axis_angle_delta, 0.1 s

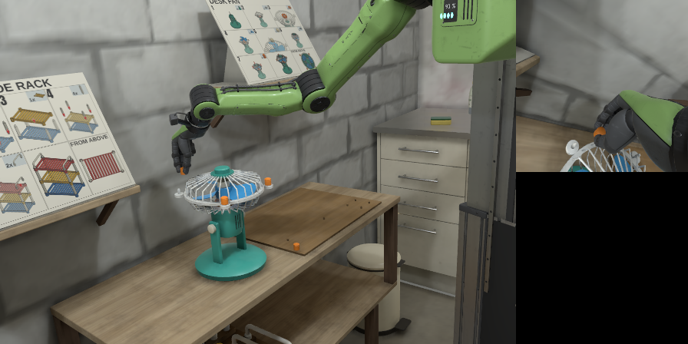R 487 -581 288, 7 -7 -99, 7 -100 7, 8, tips 14 34 123, 24 57 126, 6 58 125, -10 43 55. Base. Camera 865 609 613, -44 -86 -27, -88 47 -7

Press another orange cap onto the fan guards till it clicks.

position: 1.8 1.5 -1.9; rotation: 0.59 -0.12 0.80 3.7; gripper: 0.0; thumb: 0.1 1.1 -0.4; index: -0.2 -0.8 -0.3; middle: -0.1 -0.7 -0.3; ring: 0.0 -0.1 0.0
